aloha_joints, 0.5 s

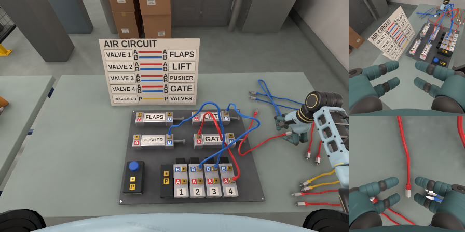R joints 11 41 -1 79 41 -92 -21, 436 -467 851, -1 0 -100, 97 26 -1, 26, tips 19 -21 109, 19 21 109, -19 21 109, -19 -21 109. L joints 60 120 -52 114 149 -66 19, 382 381 1241, 45 -60 -66, -86 -50 -13, 26, tips 19 21 109, 19 -21 109, -19 -21 109, -19 21 109. Torso joints 793. Base. Head 0 57. Camera 122 0 1480, 54 0 -84, 0 -100 0
[1.042, 2.091, -0.899, 1.989, 2.596, -1.161, 0.339, 0.23, 0.019, 0.021, 0.109, 0.019, -0.021, 0.109, -0.019, -0.021, 0.109, -0.019, 0.021, 0.109, 0.189, 0.720, -0.022, 1.377, 0.713, -1.609, -0.373, 0.24, 0.019, -0.021, 0.109, 0.019, 0.021, 0.109, -0.019, 0.021, 0.109, -0.019, -0.021, 0.109, 0.793, 0.000, 0.000, 0.000, 0.000, 0.997]

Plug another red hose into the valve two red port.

[1.042, 2.091, -0.900, 1.989, 2.596, -1.161, 0.339, 0.23, 0.019, 0.021, 0.109, 0.019, -0.022, 0.109, -0.019, -0.022, 0.109, -0.019, 0.022, 0.109, 0.212, 0.681, -0.059, 1.270, 0.684, -1.520, -0.403, 0.24, 0.019, -0.022, 0.109, 0.019, 0.022, 0.108, -0.019, 0.021, 0.109, -0.019, -0.021, 0.109, 0.793, 0.000, 0.000, 0.000, -0.002, 0.996]
